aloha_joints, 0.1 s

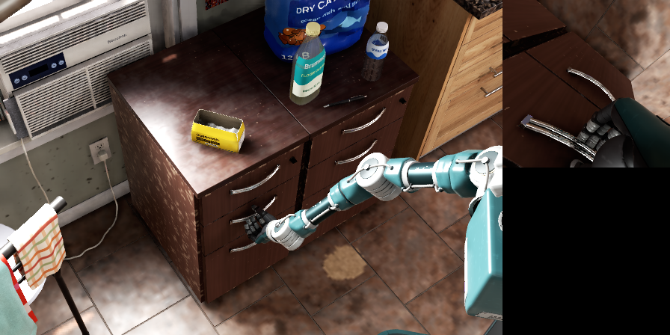R joints 44 24 -94 40 13 -45 -64, 598 -360 100, 70 -70 -17, -12 12 -99, 21, tips 15 26 125, 21 62 126, 4 63 125, -12 64 122, -28 65 109. Torso joints 605. Camera 450 763 1855, 9 -59 -80, -98 -18 3
[0.762, 0.427, -1.647, 0.691, 0.228, -0.781, -1.117, 0.22, 0.015, 0.026, 0.125, 0.021, 0.062, 0.126, 0.004, 0.063, 0.125, -0.012, 0.064, 0.122, -0.028, 0.065, 0.109, 0.605]

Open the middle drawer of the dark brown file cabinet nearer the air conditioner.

[0.762, 0.428, -1.647, 0.691, 0.230, -0.780, -1.119, 0.13, 0.015, 0.031, 0.125, 0.021, 0.056, 0.126, 0.004, 0.058, 0.125, -0.012, 0.059, 0.122, -0.028, 0.060, 0.109, 0.605]
